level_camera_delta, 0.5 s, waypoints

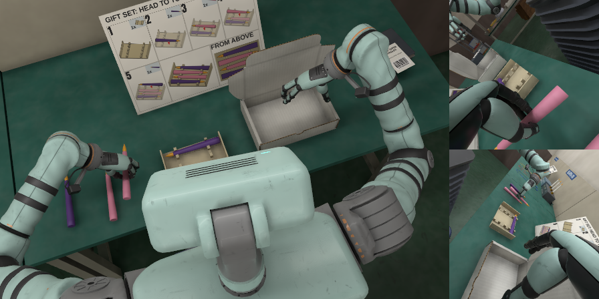R 151 864 542, 0 100 0, -100 0 3, 81, tips 13 -10 103, 18 89 104, 3 89 105. L -313 999 408, -2 100 1, -97 -2 -22, 12, tips 13 -26 105, 18 -50 106, 4 -51 105. Base. Camera 1065, -5 90 43, 100 5 0

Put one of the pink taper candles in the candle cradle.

R500501501500500500500i500500500 L559498523505562510488t501484495i499510496m500504499 B500500500
